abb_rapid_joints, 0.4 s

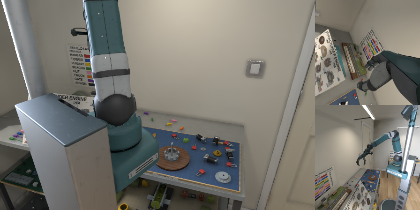R joints -60 12 108 24 1, 323 479 478, -1 0 -100, 51 86 0, 50, tips 15 14 125, 21 79 126, 4 79 125. Torso joints 838. Base. Camera -278 -458 794, 66 59 -47, 66 -75 -1
MoveAbsJ [-59.6,11.7,107.5,23.9,0.6], vmax, fine, tool0;
g_MoveTo 49.7;
Set_thumb [15.2,14.4,124.5];
Set_index [21.1,78.8,125.7];
Set_middle [4.1,79.3,125.4];
Set_torso [838.5];
Set_base [0.0,0.0,0.0];

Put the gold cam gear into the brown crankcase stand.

MoveAbsJ [-48.0,10.4,122.5,10.1,-0.1], vmax, fine, tool0;
g_MoveTo 42.1;
Set_thumb [15.2,18.2,124.0];
Set_index [21.1,74.6,125.6];
Set_middle [4.1,74.9,125.3];
